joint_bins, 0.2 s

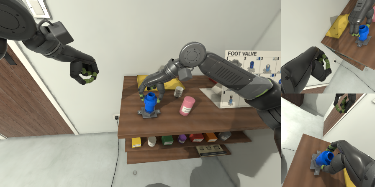R joints 114 44 -75 99 106 -73 -9, 530 -106 935, 0 0 -100, 40 92 0, 50, tips 15 14 124, 24 79 125, 6 79 125, -11 43 56, -22 42 51. L joints 113 38 -57 99 82 -95 30, 549 131 1014, 0 0 -100, -87 50 0, 0, tips 17 -40 106, 19 -50 107, 7 -44 67, -10 -42 59, -21 -41 54. Torso joints 122. Base. Head -8 22. Camera 223 -12 1203, 78 -12 -61, -13 -99 4

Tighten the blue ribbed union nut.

133 131 123 140 109 133 167 94 128 128 128 128 128 128 128 128 128 128 128 128 128 128 128 128 128 128 128 128 128 128 0 128 128 128 128 128 128 128 128 128 128 128 128 128 128 128 128 128 128 128 128 128
